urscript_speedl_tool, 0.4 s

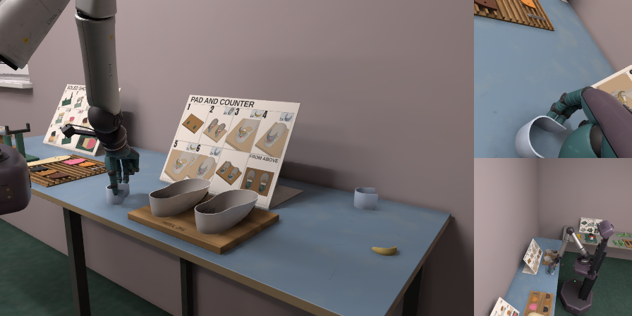R -322 335 1018, 0 100 0, -2 0 100, 50, tips 15 14 124, 24 79 125, 6 79 126, -10 40 63, -21 39 57. Base. Camera 1160, 0 24 97, 100 0 0

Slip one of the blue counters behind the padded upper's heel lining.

speedl(in_tool([0.002, -0.002, -0.067, 0.00, 0.00, 0.00]), a=5)
rq_move(161)
set_thumb([0.002, 0.002, -0.001])
set_index([0.000, 0.000, 0.000])
set_middle([0.000, 0.000, 0.000])
set_ring([0.000, 0.001, -0.010])
set_little([-0.002, 0.001, -0.007])
set_base([0.000, 0.000, 0.000])
